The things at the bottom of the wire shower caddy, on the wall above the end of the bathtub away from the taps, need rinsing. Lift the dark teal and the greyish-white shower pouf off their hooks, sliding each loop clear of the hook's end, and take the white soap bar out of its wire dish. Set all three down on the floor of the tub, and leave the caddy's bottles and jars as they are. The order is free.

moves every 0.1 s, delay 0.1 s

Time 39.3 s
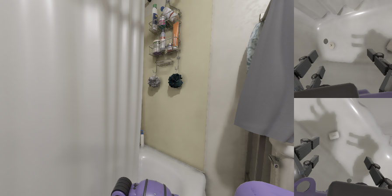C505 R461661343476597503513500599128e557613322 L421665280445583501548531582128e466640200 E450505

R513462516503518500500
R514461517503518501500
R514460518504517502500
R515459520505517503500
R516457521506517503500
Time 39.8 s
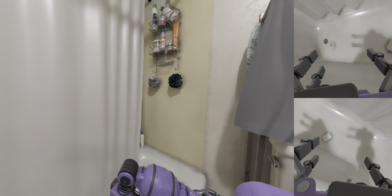C505 R468639352476596518546495589128e561608325 L421665280445583501548531582128e466640200 E450505

R518456523507516504500
R518457524508516504500e513478512
R518457524509516504500e515472514
R518455525510515505500e518466514
R519455526510514505500e518467512
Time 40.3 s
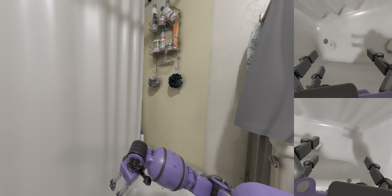C505 R478615365477589539572489568128e567598330 L421666280445583501548531582128e466640200 E450505

R520455526510514505500e517464511
R519455526510515506500e513471508
R519455525510515506500e512470507
R519455525510514505500e511467507
R520455525510514505500e508473505
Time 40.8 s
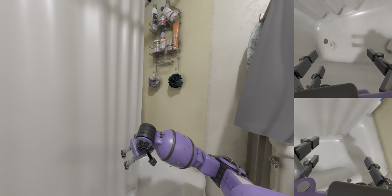C505 R489590379482577561589487543128e576580335 L421666280445583501548531582128e466640200 E450505

R520455525511514505500e502481504
R521455526511514504500
R521455525511514504500
R522455524511514503500
R523455524512513503500
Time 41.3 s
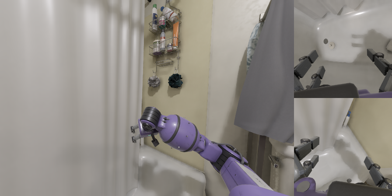C505 R501565393494562578598490516128e578569338 L421666280445583501548531582128e466640200 E450505

R523456524513513502500
R524456523513512501500
R524455523513511501500
R525455523513511501500
R525456522513511500500
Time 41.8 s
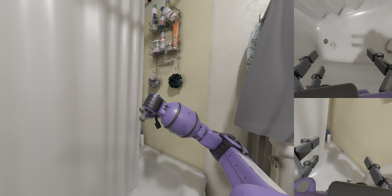C505 R514540406512543590599493491128e578559339 L421666280445583501548531582128e466640200 E450505

R525456521514511499500
R526456522514511498500
R527456521514510498500
R527456521514510497500
R527456521515509496500
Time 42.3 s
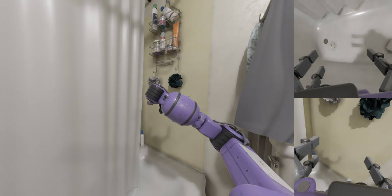C505 R529515418531519593595496469128e578549340 L421666280445583501548531582128e466640200 E450505

R528456520515509495500
R529457519514509495500
R527459519514509495500
R522466516512507496500
R515476511509505497500
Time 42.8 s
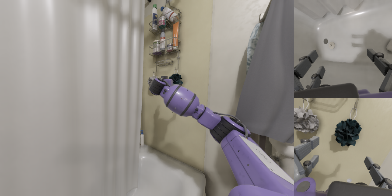C505 R544492429548492587588499452128e578540339 L421666280445583501548531582128e466640200 E450505

R508487506
hold
hold
hold
hold
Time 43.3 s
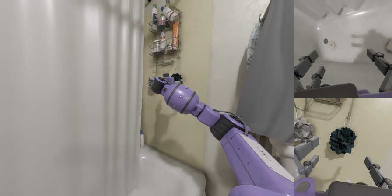C505 R547487431550486585586500449128e577538339 L421666280445583501548531582128e466640200 E450505

hold
R506498511
R512496521
R515496526
R515496526
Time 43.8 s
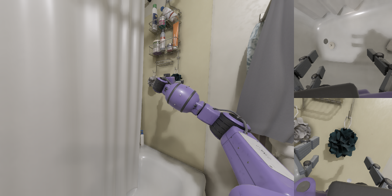C505 R550486437550486585586500449128e577536339 L421666280445583501548531582128e466640200 E450505

R515496527
R515495527
R513496524
R511497520
R506498512
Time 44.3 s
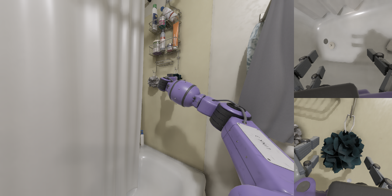C505 R558484450551486585586500449128e575526337 L421666280445583501548531582128e466640200 E450505

R502499504
hold
R500500500500500500462
hold
hold
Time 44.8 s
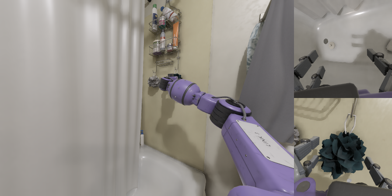C505 R560484453550486585586500449128e574523337 L421666280445583501548531582128e466640200 E450505

hold
hold
hold
hold
hold
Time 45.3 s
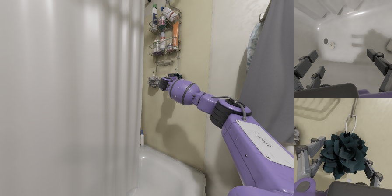C505 R560484453550486585586500449104e574523336 L421666280445583501548531582128e466640200 E450505

hold
hold
R499493497
R498486494
R497483491
R496485490
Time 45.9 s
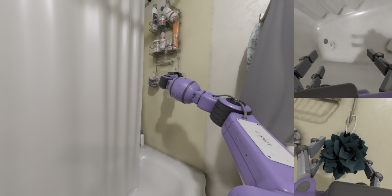C505 R559480451550486585586500449104e574522336 L421666280445583501548531582128e466640200 E450505

R492491484
R488495477501500500500
R487498476
R489500479
R494499487
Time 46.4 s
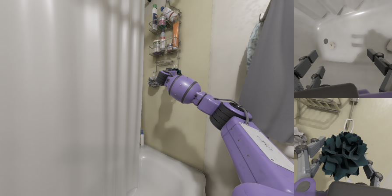C505 R553476441550486586587500450104e575526337 L421666280445583501548531582128e466640200 E450505

R498500496
hold
hold
R492499488
R484501476499500500500
